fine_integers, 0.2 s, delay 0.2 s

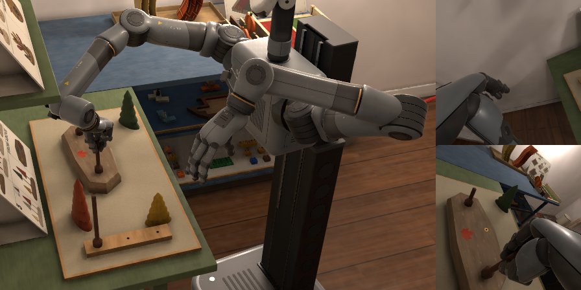R 533 -190 146, 1 -1 -100, -77 -64 0, 0, tips 17 36 123, 24 55 125, 6 50 124, -14 42 57. L 416 315 417, 0 0 -100, -96 -28 0, 96, tips 17 13 122, 29 -106 123, 6 -107 125, -18 -107 121. Camera 964 1304 1297, -40 -70 -59, -89 46 5
53282,-19029,14631,28431,-13257,261,0,1703,3647,12304,2422,5525,12473,560,5001,12379,-1351,4245,5706,41619,31539,41665,-25116,18820,6,9600,1688,1264,12196,2906,-10600,12348,560,-10692,12459,-1799,-10700,12100

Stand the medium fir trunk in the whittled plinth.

53121,-19105,14211,19901,-24321,40,46,2040,5497,11586,2333,4142,11894,560,4722,12270,-1328,4171,5744,41611,31436,41722,-25099,18839,11,9600,1688,1264,12196,2906,-10600,12348,560,-10692,12458,-1799,-10700,12100
